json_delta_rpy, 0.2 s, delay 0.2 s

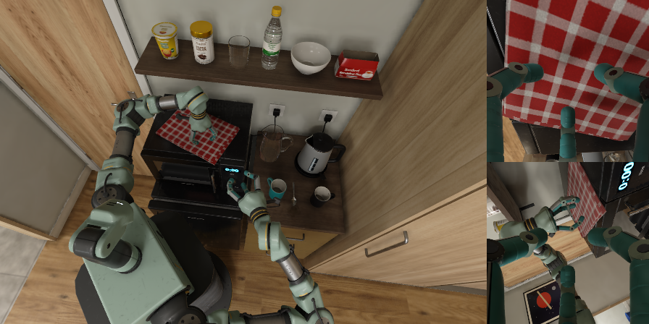R 426 47 395, 27 92 -29, -76 2 -65, 49, tips 0 -33 147, 28 16 147, -28 16 147. L 459 363 288, 1 0 -100, 33 94 1, 60, tips 0 39 146, 32 -18 146, -32 -18 146. Camera 174 -247 1173, 34 39 -86, 79 -62 3

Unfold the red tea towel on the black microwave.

{"right": {"position": {"x": -1.3, "y": 7.9, "z": -4.1}, "rotation": {"roll": 0.7, "pitch": -7.3, "yaw": 1.5}}, "left": {"position": {"x": 4.0, "y": -9.9, "z": -3.7}, "rotation": {"roll": 0.0, "pitch": 0.1, "yaw": -0.8}, "index": {"index_x": 0.9, "index_y": -0.5, "index_z": -0.2}, "middle": {"middle_x": -1.1, "middle_y": -0.6, "middle_z": -0.2}}}
